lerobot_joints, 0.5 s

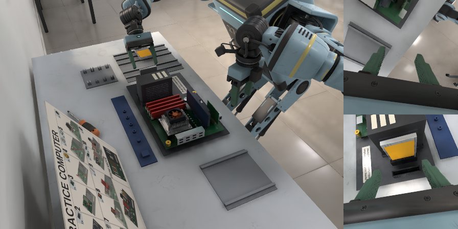R joints 111 47 -84 105 -68 52 -42, 511 -82 101, 1 73 -68, 100 -1 1, 81. L joints 139 81 -87 134 107 -103 -15, 345 348 181, 0 0 -100, -94 -35 0, 60. Torso joints 355. Base. Camera 811 910 732, -29 -69 -66, -92 40 -2
{"right_j1.pos": 110.8, "right_j2.pos": 47.4, "right_j3.pos": -84.4, "right_j4.pos": 105.0, "right_j5.pos": -67.6, "right_j6.pos": 51.5, "right_j7.pos": -42.5, "right_grip.pos": 73, "left_j1.pos": 138.9, "left_j2.pos": 80.8, "left_j3.pos": -87.3, "left_j4.pos": 133.9, "left_j5.pos": 106.9, "left_j6.pos": -102.7, "left_j7.pos": -14.7, "left_grip.pos": 54, "t1.pos": 354.9, "forward.pos": 0.0, "left.pos": 0.0, "turn_left.pos": 0.0}

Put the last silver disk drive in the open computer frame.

{"right_j1.pos": 119.2, "right_j2.pos": 48.0, "right_j3.pos": -91.3, "right_j4.pos": 108.5, "right_j5.pos": -76.2, "right_j6.pos": 61.6, "right_j7.pos": -33.1, "right_grip.pos": 73, "left_j1.pos": 138.8, "left_j2.pos": 80.8, "left_j3.pos": -87.3, "left_j4.pos": 133.9, "left_j5.pos": 106.9, "left_j6.pos": -102.7, "left_j7.pos": -14.7, "left_grip.pos": 54, "t1.pos": 355.1, "forward.pos": 0.0, "left.pos": 0.0, "turn_left.pos": 0.0}
